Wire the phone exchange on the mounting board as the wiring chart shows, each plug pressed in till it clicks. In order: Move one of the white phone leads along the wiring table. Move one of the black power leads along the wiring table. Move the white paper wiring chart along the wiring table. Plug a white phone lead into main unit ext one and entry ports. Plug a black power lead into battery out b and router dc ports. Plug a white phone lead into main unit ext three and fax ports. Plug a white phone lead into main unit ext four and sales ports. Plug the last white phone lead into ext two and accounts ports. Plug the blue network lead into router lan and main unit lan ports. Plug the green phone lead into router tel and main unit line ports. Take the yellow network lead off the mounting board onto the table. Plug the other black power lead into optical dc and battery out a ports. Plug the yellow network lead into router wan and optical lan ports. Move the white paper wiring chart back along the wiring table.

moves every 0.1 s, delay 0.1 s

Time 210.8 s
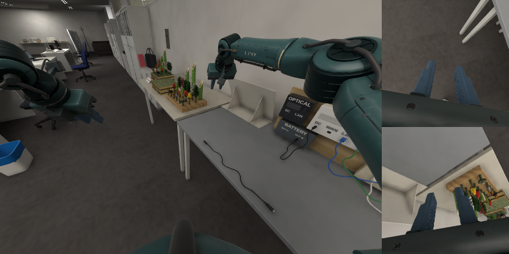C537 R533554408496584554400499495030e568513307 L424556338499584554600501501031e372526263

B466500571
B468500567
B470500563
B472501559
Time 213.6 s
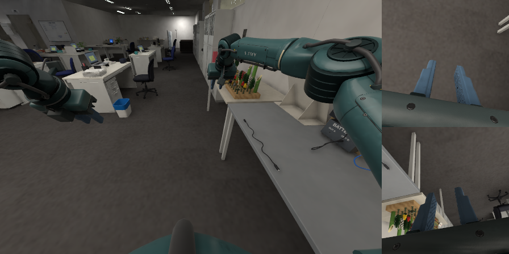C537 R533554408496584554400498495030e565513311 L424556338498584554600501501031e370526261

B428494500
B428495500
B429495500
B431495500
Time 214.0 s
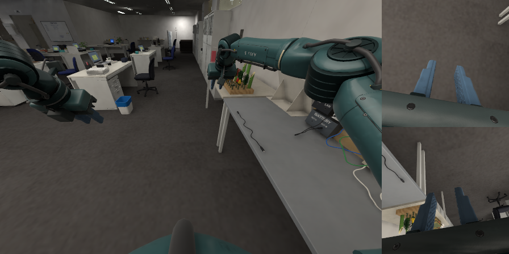C537 R533554408496584554400498495030e565513311 L424556338498584554600501501031e370526261

B433495501
B435495501
B438495500
B442495500
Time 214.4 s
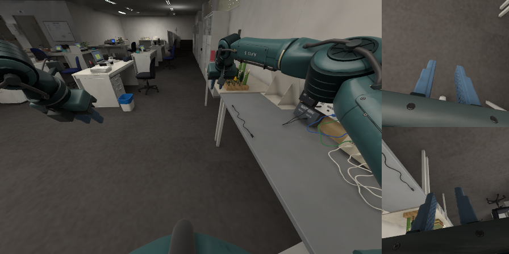C537 R533554408496584554400498495030e565513311 L424556338499584554600501501031e371526261

B447496500
B451496500
B456497500
B462497500
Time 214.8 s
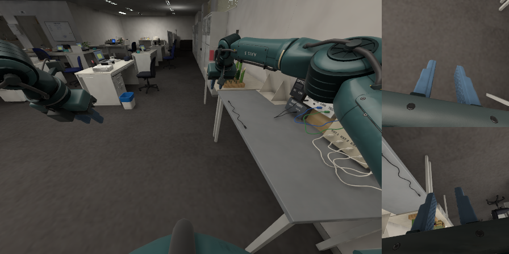C537 R533554408496584554400498495030e565513310 L424556338499584554600501501031e371526260

B468498500
B474498500
B481498500
B488499500
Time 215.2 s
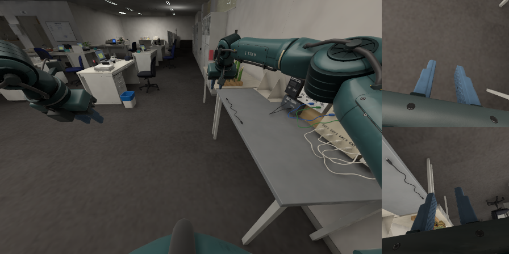C537 R533554408496584554400498495030e565513309 L424556338498584554600501501031e371526259

B495500500
hold
hold
hold
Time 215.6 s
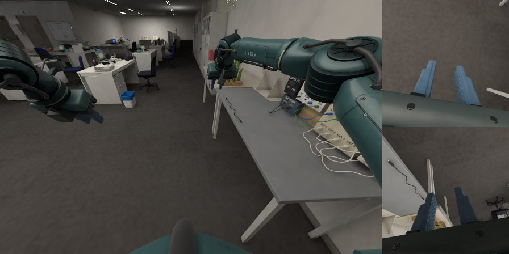C537 R533554408496584554400498495030e565513307 L424557338499584554600501501031e371526257

hold
hold
hold
R500499500 L500499500
R500494500e500494500 L500494500e500494500
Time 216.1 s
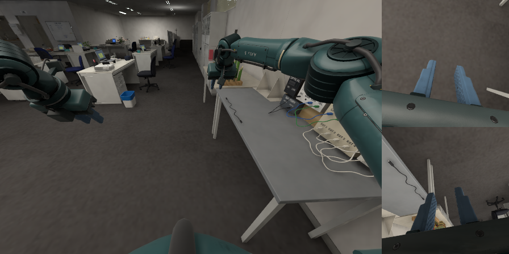C537 R533554408496584554400498495030e565513307 L424556338498584554600501501031e371526257

R500487500e500487500 L500487500e500487500
R500480500e500481500 L500480500e500481500
R500475500e499478500 L500475500e500478501
R500474500e499477500 L500474500e500476501
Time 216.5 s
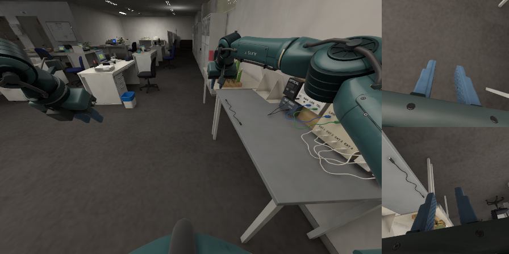C537 R533553408496584554400498495030e565514307 L424556338498584554600501501031e371527257

R500477500e499478500 L500477500e500477500
R500478500e499478500 L500478500e500478500
R500479500e500479500 L500480500e500479500
R500480500e500480500 L500480500e500480500
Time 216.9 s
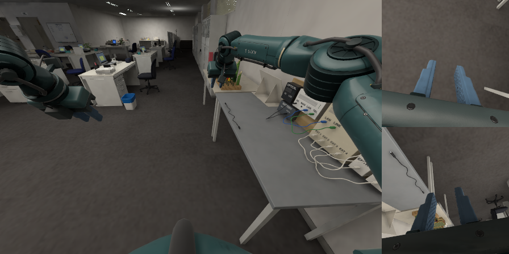C537 R533552408496584554400498495030e564514307 L424555338498584554600501501031e371526258

R500481500e500480500 L500480500e500480500
R500480500e500479500 L501480500e500480500
R500482500e501480500 L501482500e500480500
R500488500e502483501 L500487500e499483499
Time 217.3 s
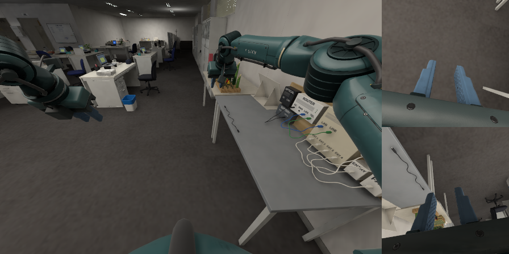C537 R533552408496584554400498495030e564514307 L424555338499584554600501501031e371527258

R500495500
R500499500
hold
hold
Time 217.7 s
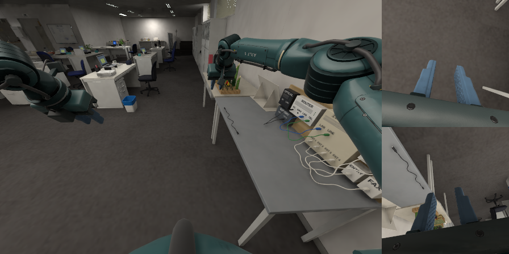C537 R533554408496584554400499495030e565513307 L424557338499584554600501501031e371526257

hold
R511502494498500500540
R522506486496500500540
R533510479493500500540
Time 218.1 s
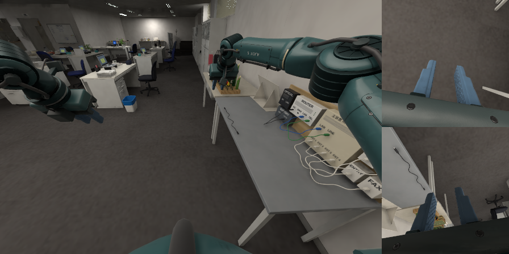C537 R536555406496585552400499495035e567513307 L424557338499584554600501501031e371526257

R539512475491500500540 L501499499
R543514473491500500500
R544516471491500499500
R544515471490500499500
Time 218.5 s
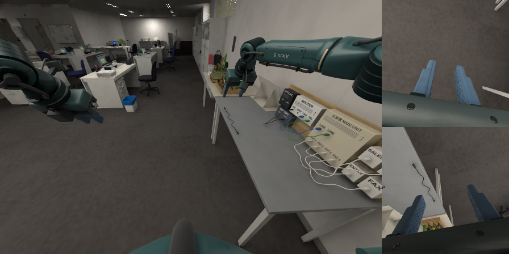C537 R553561395496591542400498496071e583511302 L424556338499584554600501501031e371526257

R544514472490500500500
R545514472490500500500
R545514471490500499500e527502482
R544513471491500499500
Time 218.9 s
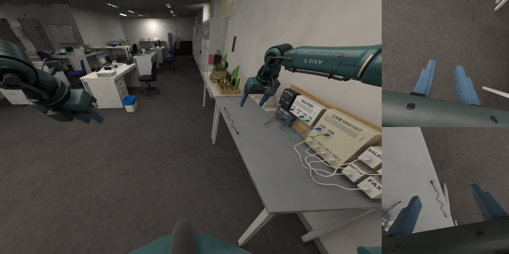C537 R573568382497596528400498496080e598513294 L424556338499584554600501501031e371526257

R544513472491500500500 L500500500
R545513471490500500500e526516483
R545513470490500499500e524515483
R545513470490500499500
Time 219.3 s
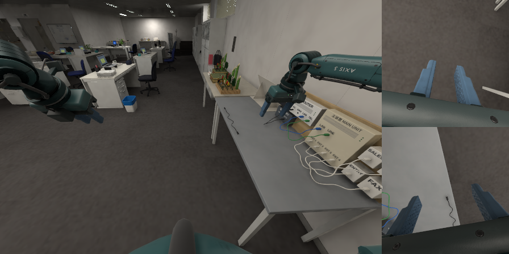C537 R592574369497599515400498496080e610516286 L424556338499584554600501501031e371526257

R544513470490500500500
R541512473491500500500
R536511478493500499500e512512489
R528508483494500499500e509512491
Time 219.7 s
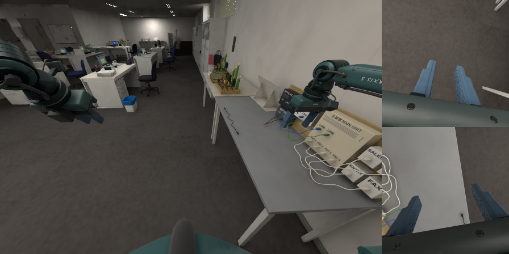C537 R610579356497600502400497496080e618521279 L425557338499584554600501501031e371526257

R520505487496500500500e506506494
R510502493498500500500
hold
hold
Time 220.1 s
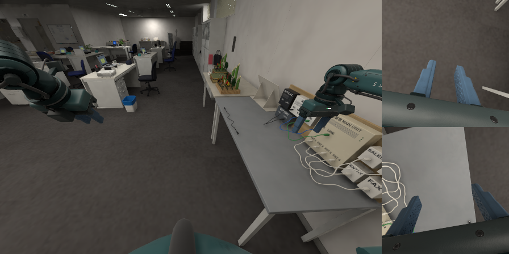C537 R617581352497600497400497496080e621524276 L424556338498584554600501501031e371526258

hold
L500500499
R500500500
B500499500
B500496500
B500493500
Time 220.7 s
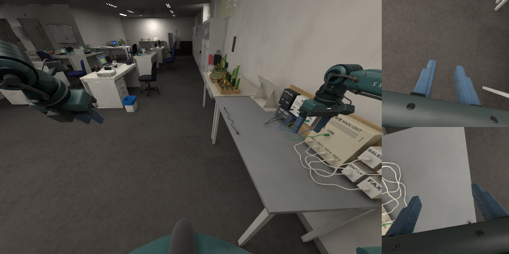C537 R617581352498600497400497496080e621524276 L425557337499584554600501501031e371526257

B501491500
B501488500
B500485500
B500483499
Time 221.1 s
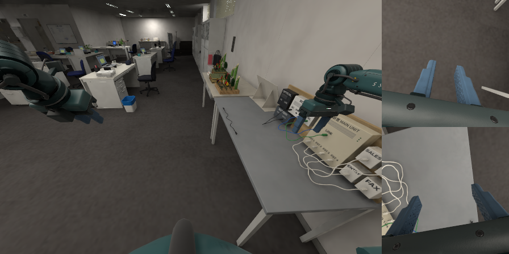C537 R617581352498600497400497496080e621524276 L425557337499584554600501501031e371526257

B500481499
B500478500
B501476500
B501474499
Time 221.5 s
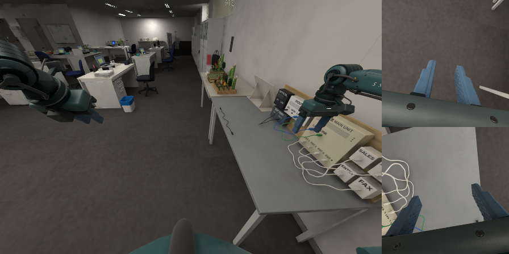C537 R617581352498600497400497496080e621524276 L425557337499584554600501501031e371526257

B500472499
B500470500
B501468500
B501467499
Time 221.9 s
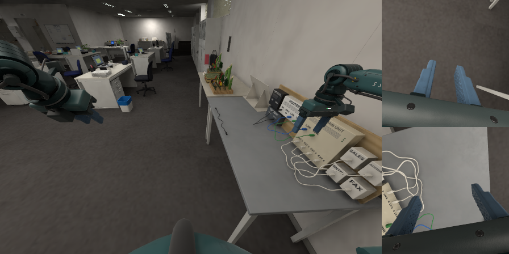C537 R617581352498600497400497496080e621524276 L424557337499584554600501501031e371526257

B501466499
B500465499
L500500500 B500463499
B501462499
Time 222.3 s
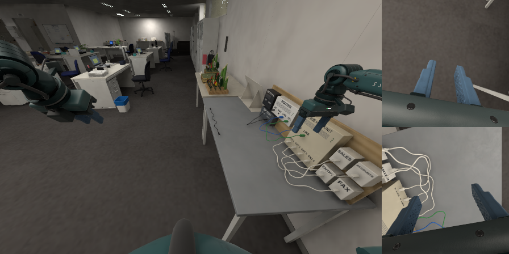C537 R617581352498600497400497496080e621524276 L425557337499584554600501501031e371526257

B501461500
B501461500
B501461499
B501460499
